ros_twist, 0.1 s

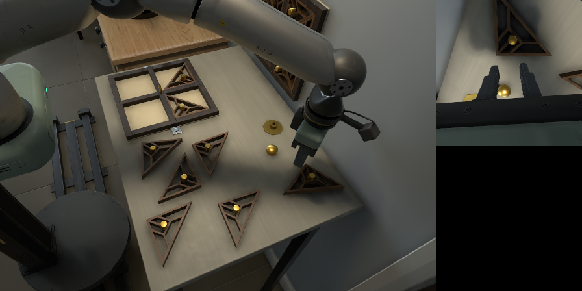R 647 -333 882, -1 0 -100, -82 -57 1, 30. Camera 309 -608 1403, 27 56 -79, 92 -39 4

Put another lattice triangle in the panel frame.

twist: {linear: {x: 0.047, y: -0.108, z: -0.043}, angular: {x: -0.02, y: -0.03, z: 0.30}}
gripper: {position: 0.030}
